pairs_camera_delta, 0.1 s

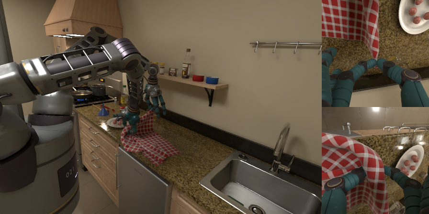R -264 176 1340, -29 69 67, -59 -68 44, 32, tips 0 -31 231, 37 156 214, 0 29 234, -37 159 211. L -79 7 1469, -6 85 53, -68 -43 60, 0, tips 0 18 231, 37 -125 232, 0 -8 234, -37 -124 232. Camera 669, 7 -95 -31

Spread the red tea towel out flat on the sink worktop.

R: position x=+0 y=+0 z=+0 rotation rx=-0.2 ry=+0.1 rz=-0.1 grip=+5 thumb thumb_x=+0 thumb_y=-3 thumb_z=+0 index index_x=+0 index_y=+6 index_z=-6 middle middle_x=+0 middle_y=+3 middle_z=+0 ring ring_x=+0 ring_y=+5 ring_z=-5 | L: position x=+0 y=+0 z=+0 thumb thumb_x=+0 thumb_y=-9 thumb_z=-4 index index_x=+0 index_y=-1 index_z=-1 middle middle_x=+0 middle_y=+15 middle_z=-7 ring ring_x=+0 ring_y=-1 ring_z=-1
